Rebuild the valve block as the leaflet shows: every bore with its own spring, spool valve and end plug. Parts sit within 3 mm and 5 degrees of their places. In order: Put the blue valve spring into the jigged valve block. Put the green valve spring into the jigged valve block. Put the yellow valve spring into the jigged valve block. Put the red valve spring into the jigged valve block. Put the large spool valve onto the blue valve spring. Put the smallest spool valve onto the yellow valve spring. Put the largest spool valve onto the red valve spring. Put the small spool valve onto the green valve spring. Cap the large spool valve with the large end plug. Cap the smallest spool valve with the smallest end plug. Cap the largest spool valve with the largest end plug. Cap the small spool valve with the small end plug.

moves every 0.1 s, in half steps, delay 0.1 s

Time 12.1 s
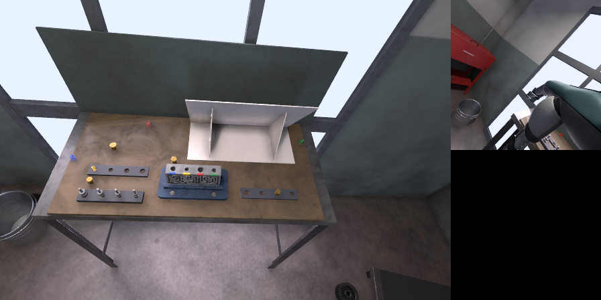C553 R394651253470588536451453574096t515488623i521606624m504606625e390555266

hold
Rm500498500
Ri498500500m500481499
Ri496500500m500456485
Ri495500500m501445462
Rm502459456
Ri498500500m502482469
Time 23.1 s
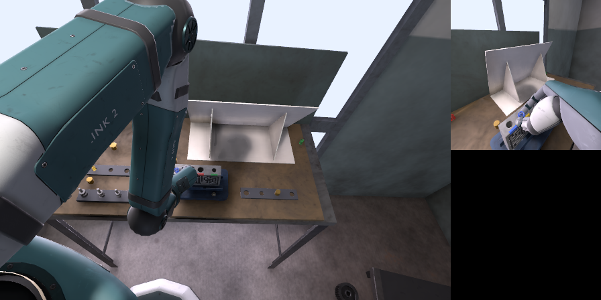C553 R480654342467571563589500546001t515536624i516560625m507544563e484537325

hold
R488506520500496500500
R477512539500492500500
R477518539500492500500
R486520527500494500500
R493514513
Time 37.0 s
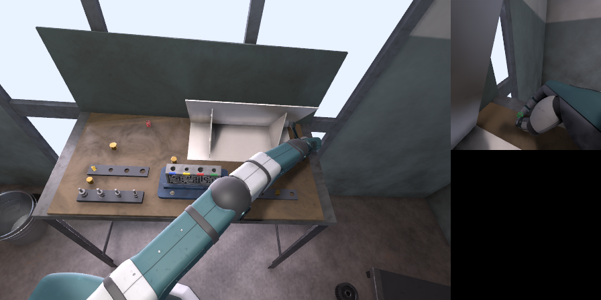C553 R599685403496574567600500507000t515535624i517557625m507544571e514617304

R500490500i501490497m500500497
R500472500t501510497m500500497
R493456488m500500497
R481444467500502500500m500500497
R466440445m500500497
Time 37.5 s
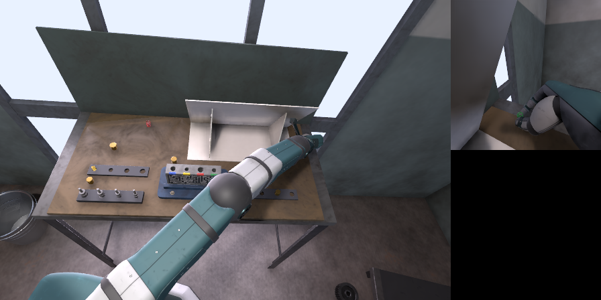C553 R597677400496574567600500506000t515535624i516557625m507544566e513607302

R451440432
R436448429498500501500m500501498
R422460431
R412474434498498501500
R406484439498496501500
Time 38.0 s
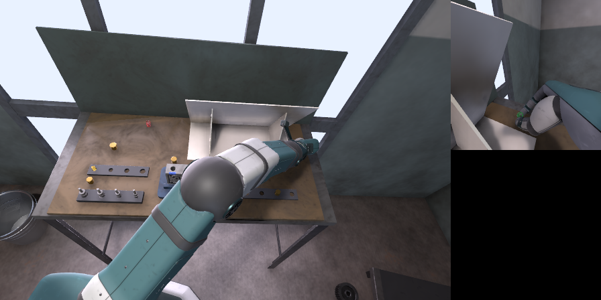C553 R580664381497574568600499506001t515535624i516557625m507545563e501578290

R402490445498494501500
R401492449498494501500
R399490453498492501500
R396486455498492501500
R395482458498490501500
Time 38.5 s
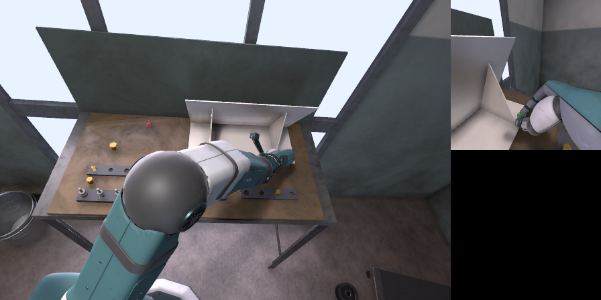C553 R554661367493574567599499511001t515535624i516557625m507545563e487562279

R395478461498490501500
R395476464498488501500
R393476465498488501500
R393482465498486501500
R393488465498486501500
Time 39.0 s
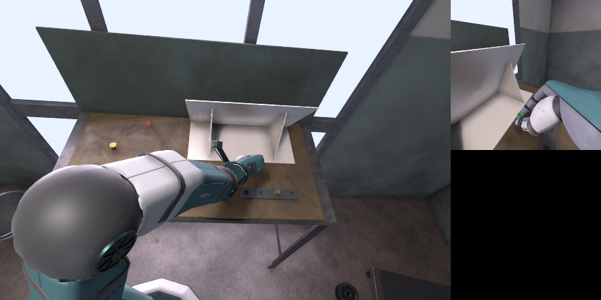C553 R526655356486574566598499521001t515535624i516557625m507545563e471552266

R402500470498486501500
R421518478498488501500
R446524489500492503500
R472516500
R488506502500498500500
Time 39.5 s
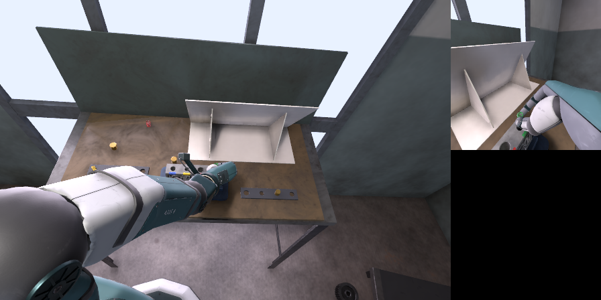C553 R509658350480574564596500529001t515535624i516557625m507545563e466550261

R496502501500498500500
hold
R498500501
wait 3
R502502499
R503506498
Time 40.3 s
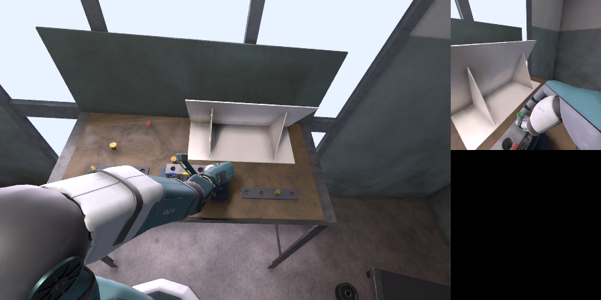C553 R508658350480574564595500530001t515535624i516557625m507545563e466550261

R502508499500500500500
R502508499
R500508500
R500508500
R500506500
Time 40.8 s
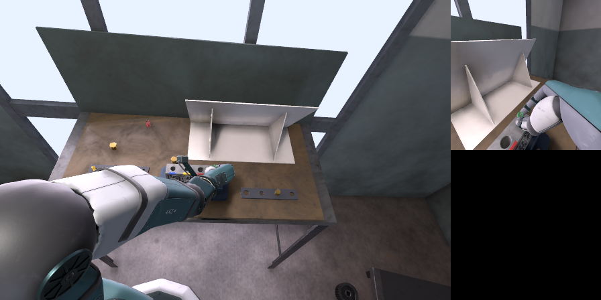C553 R509660350480574564596500530001t515535624i516557625m507545563e467551263

hold
hold
hold
R500504500
R500508500
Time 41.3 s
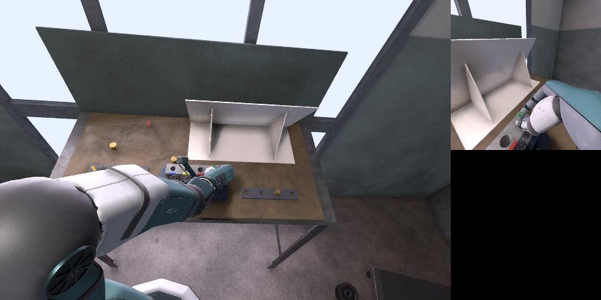C553 R509661350480574564596500530001t515535624i516557625m507545563e467551264

R500508500
hold
hold
hold
R500498500t501505499i501495499
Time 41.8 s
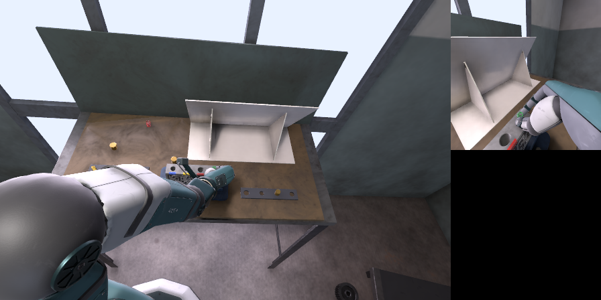C553 R509662350480574564596500530001t515535624i516557625m507545563e468551264

Rt500499500i500499500
R500496500t500498500i500502500
R500494500t500496500i499504500
R500480500t500494500i499507500m500500502
R500468500m500499505
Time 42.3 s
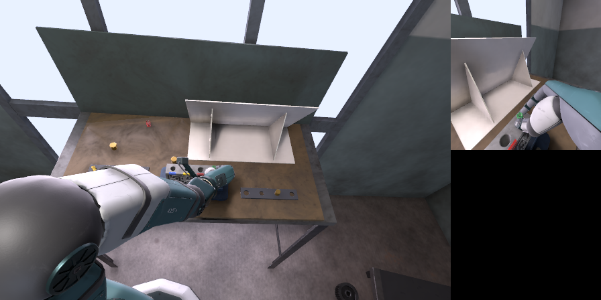C553 R509660350480574564596500530007t515531624i515562626m507545564e467551262

R500466500t500497500m500499504
R500474500m500498505
R500486500m499498504
Rm499499504
hold
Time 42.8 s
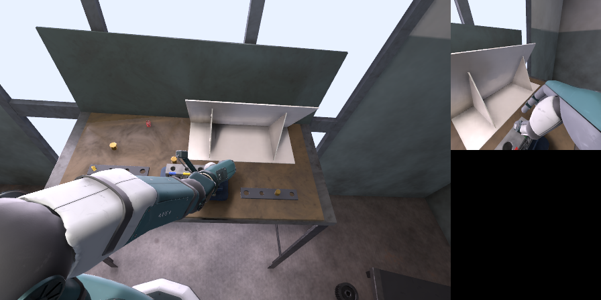C553 R509654350480574564596500530011t515528624i515566626m506542571e464549258

Rm500500502
Rm500501502
B500500493
B500500480
R502500499m500501501 B500500465
B501500452
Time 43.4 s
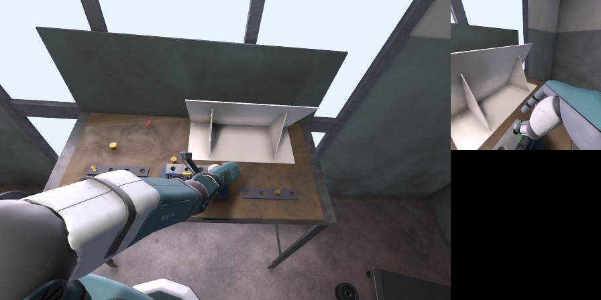C553 R515654347484574565597500524011t515528624i515566626m506543574e465549257

R502500499500500500500 B501500441
B501500433
R502500499 B500500428
R502500499 B500500426
B500500427
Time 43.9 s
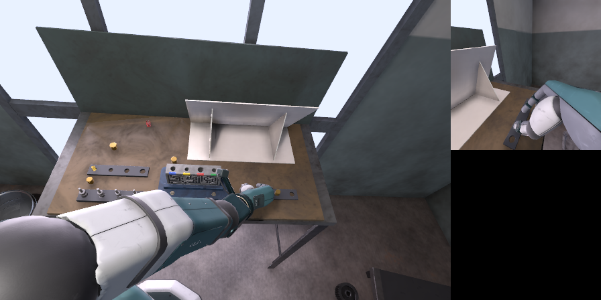C553 R542655327500574567600500499011t515528624i515566626m506544574e472549253

B501500431
B501500439
R500500500 B500500449
B500500461
B500500474
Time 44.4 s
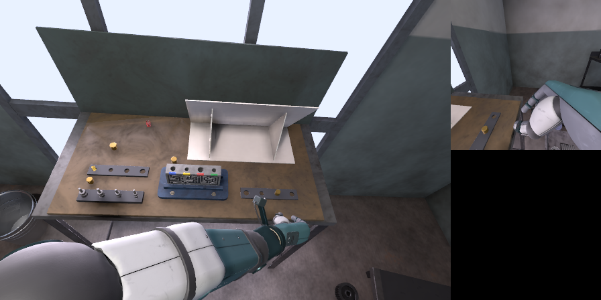C553 R561654306515574565598500478011t515528624i515566626m506544574e476549249

R500500500 B499500488
R498500501 B493500498
B482500501
B468500500
B456500498
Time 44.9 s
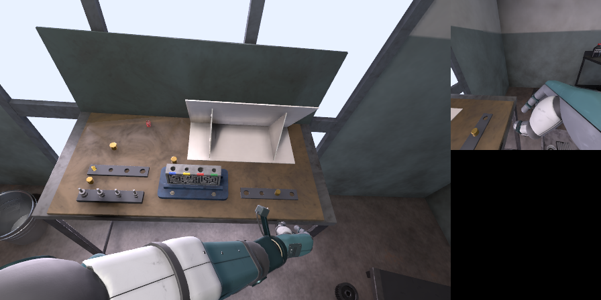C553 R557655300515574565597500477011t515528624i515566626m506544574e471549243

B447500498
B441500498
B438500498
B439500498
B442500498
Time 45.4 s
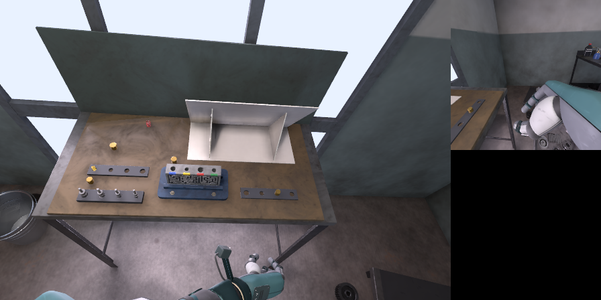C553 R535654277516574565597500476011t515528624i515566626m506544574e449549221

B450500499
B460500499
R502502503 B473500500
B486500500
B496500504
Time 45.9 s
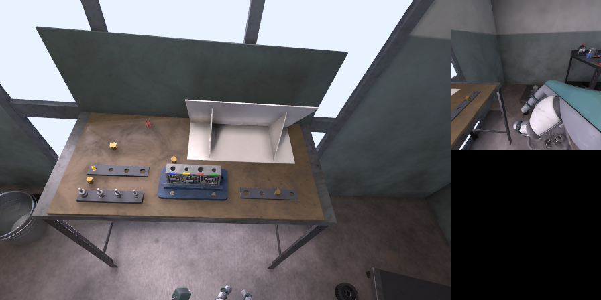C553 R522654263516574565597500476011t515528624i515566626m506544574e436549208

B500500514
B501500526
R497498500 B501500538
B500500547
B500500556
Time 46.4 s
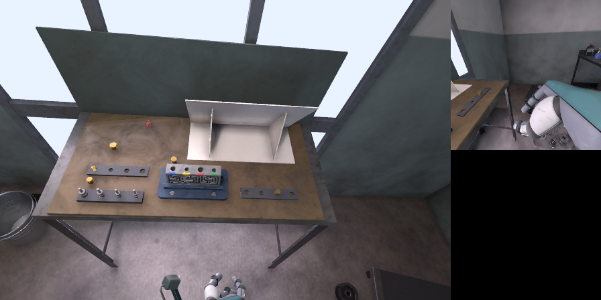C553 R514655275509574566599500486011t515528624i515566626m506544574e434549210

R498500501 B500500563
B500500570
B500500575
R500500500500500500500 B501500578
B500500579
